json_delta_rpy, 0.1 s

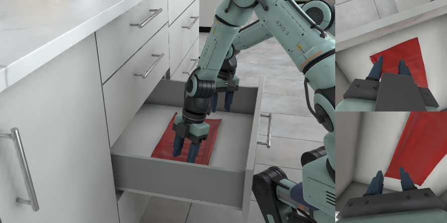R 492 52 455, 6 6 -100, 21 97 7, 45. L 324 307 438, 1 24 -97, 96 27 8, 45. Camera -431 761 1075, 77 -41 -48, -49 -87 -3

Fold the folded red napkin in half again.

{"right": {"position": {"x": -7.5, "y": 10.0, "z": 3.0}, "rotation": {"roll": -0.4, "pitch": -0.1, "yaw": 8.4}, "grip": 0.50}, "left": {"position": {"x": 21.7, "y": 4.3, "z": -2.0}, "rotation": {"roll": -0.4, "pitch": 0.2, "yaw": -7.0}, "grip": 0.50}}
